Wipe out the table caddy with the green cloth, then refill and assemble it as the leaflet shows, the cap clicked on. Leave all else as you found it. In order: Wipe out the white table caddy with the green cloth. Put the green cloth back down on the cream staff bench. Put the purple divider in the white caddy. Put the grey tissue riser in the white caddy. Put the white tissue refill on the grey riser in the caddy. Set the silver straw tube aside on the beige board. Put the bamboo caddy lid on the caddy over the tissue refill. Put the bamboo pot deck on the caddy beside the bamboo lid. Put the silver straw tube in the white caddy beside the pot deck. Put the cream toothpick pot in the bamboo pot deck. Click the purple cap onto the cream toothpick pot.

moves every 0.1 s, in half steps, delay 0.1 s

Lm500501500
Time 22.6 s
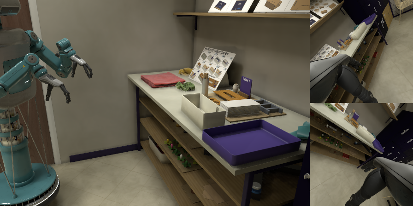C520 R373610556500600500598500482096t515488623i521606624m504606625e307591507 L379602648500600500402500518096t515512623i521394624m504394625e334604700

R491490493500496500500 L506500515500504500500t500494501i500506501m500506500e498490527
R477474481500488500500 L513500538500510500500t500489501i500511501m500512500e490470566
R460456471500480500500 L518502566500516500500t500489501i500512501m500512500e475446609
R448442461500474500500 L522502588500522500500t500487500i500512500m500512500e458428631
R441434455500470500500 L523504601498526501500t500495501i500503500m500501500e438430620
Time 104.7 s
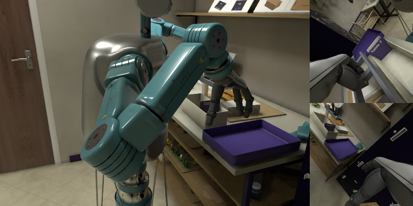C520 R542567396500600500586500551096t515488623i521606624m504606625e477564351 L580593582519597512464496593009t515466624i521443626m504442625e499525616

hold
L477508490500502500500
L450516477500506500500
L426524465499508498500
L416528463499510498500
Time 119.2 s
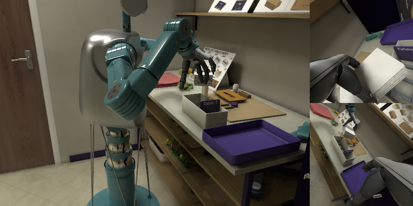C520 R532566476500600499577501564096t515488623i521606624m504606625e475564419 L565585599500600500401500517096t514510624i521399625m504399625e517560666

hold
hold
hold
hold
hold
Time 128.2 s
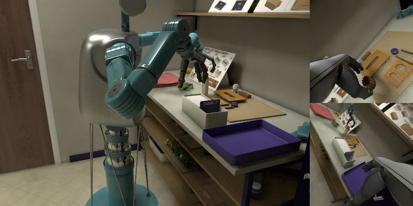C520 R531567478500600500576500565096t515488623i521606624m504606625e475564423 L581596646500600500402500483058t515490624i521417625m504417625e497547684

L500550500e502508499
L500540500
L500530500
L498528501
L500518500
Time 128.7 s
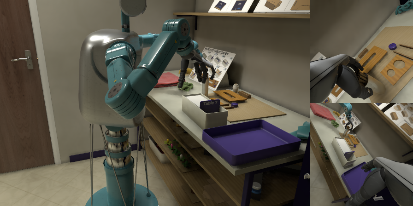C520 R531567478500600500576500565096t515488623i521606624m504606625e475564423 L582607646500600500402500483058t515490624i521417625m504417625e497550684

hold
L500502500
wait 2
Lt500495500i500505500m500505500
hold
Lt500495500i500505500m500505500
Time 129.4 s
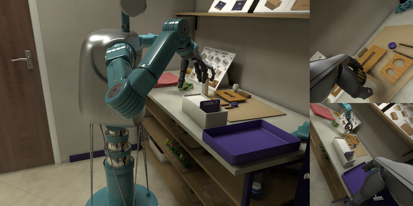C520 R531567478500600500576500565096t515488623i521606624m504606625e475564423 L582608646500600500402500483057t515489624i521417625m504418625e497551684

Lt500496500i500505500m500505500
Lt500496500i500505500m500505500
Lt500496500i500505500m500505500
Lt500496500i500505500m500505500
Lt500496500i500505500m500505500
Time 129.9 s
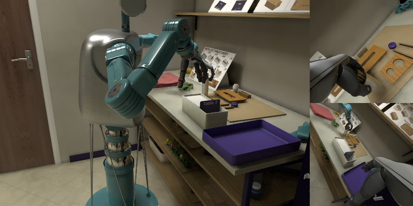C520 R531567478500600500576500565096t515488623i521606624m504606625e475564423 L582608646500600500402500483042t515482624i521426625m504426625e497551684

Lt500501500i500505500m500505500
Lt500499500i500501500m500501500
Lt500493499i500503499m500501499
Lt501485498i500506499m500502499
Lt501482496i500509497m500505498
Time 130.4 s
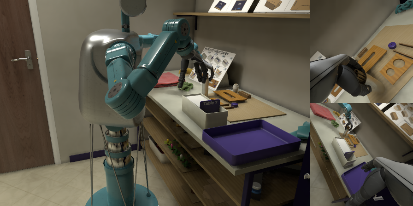C520 R531567478500600500576500565096t515488623i521606624m504606625e475564423 L582608646500600500402500483038t515482625i521430626m504429626e497551684

hold
Lt501484496i499511497m500507498
Lt501484497
hold
hold
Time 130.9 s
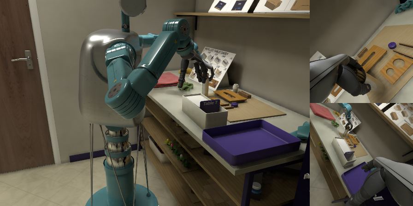C520 R531567478500600500576500565096t515488623i521606624m504606625e475564423 L582609646500600500402500483035t516479624i521430625m504429625e497551684

hold
hold
L500486500
L500460500
L503430497
L505408491
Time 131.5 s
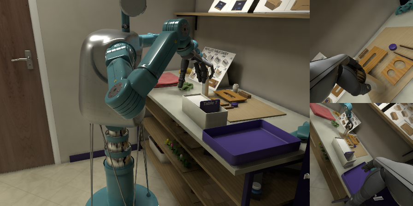C520 R531567478500600500576500565096t515488623i521606624m504606625e475564423 L582603646500600500402500483035t516480624i521430625m504430625e497550684

L513406473
L527422448
L540452423e566474456
L549480407
L551498402
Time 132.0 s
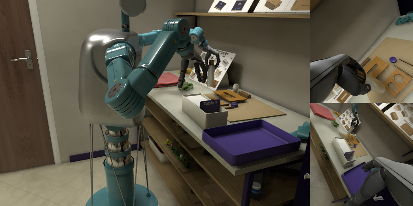C520 R531566478500600500576500565096t515488623i521606624m504606625e475564423 L588585634500600500402500483035t516480624i521430625m504430625e505544678

L551506402
L551506402
L551506402e565494416
L551506402
L551506402
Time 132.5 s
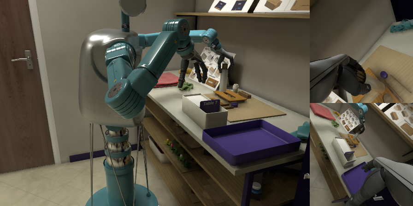C520 R531567478500600499576501565096t515488623i521606624m504606625e475564423 L602586609500600500402500482035t516480624i521430625m504430625e524542659

L551508402
L551508402t500483496
L548522410
L540544423
L529558448
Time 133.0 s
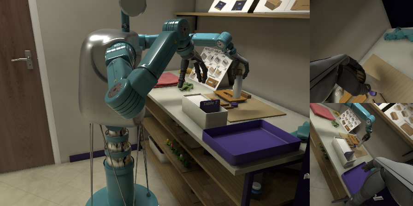C520 R531567478500600499576501565096t515488623i521606624m504606625e475564423 L615590584500600500402500482035t515480624i521430625m504429625e536544633

L516558474e505524464
L506544493
L502522499
L500508500
hold
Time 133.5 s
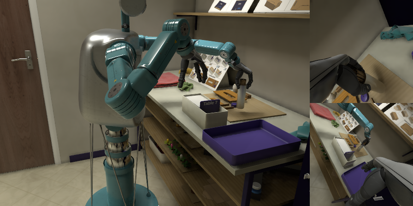C520 R531566478500600500576500565096t515488623i521606624m504606625e475564423 L618601579500600500402500483035t515480624i521430625m504429625e538549623

hold
hold
L500512500500498500500
L500526500
L500530500
L500522500
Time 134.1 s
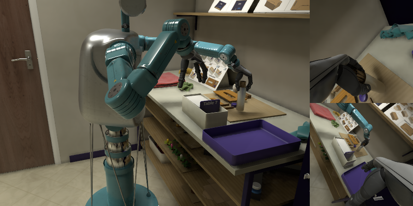C520 R531567478500600500576500565096t515488623i521606624m504606625e475564423 L618605579500600500402500482035t515480624i521430625m504429625e538551622

L500518500
L500514500
L500508500
L500504500
hold
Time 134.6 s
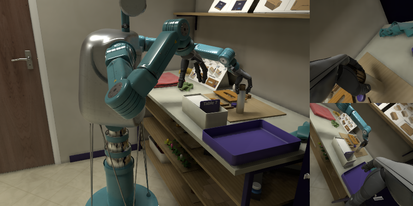C520 R531567478500600500576500565096t515488623i521606624m504606625e475564423 L618608579500600500402500482035t515480624i521430625m504429625e537554622

hold
Lt500487498i500508499m501505499
Lt500496500i500503500m500502500
Lt500501500i500499500m500499500
Lt500501500m500499500
Lt500501500i500498500m500498500
Lt500502500i500497500m500497500
